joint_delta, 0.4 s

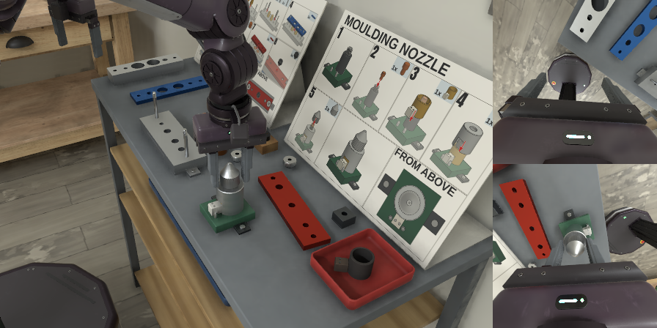R joints 42 129 -72 113 -59 18 35, 191 -587 89, 0 0 -100, -75 67 0, 44. L joints 114 8 -106 108 -71 19 -170, 374 -32 129, 0 0 -100, 0 -100 0, 110. Torso joints 720. Base. Camera -350 -953 611, 68 42 -60, 53 -85 1

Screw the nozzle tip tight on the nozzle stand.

R427520518509564522027500 L500500500500500500500500 B500500500
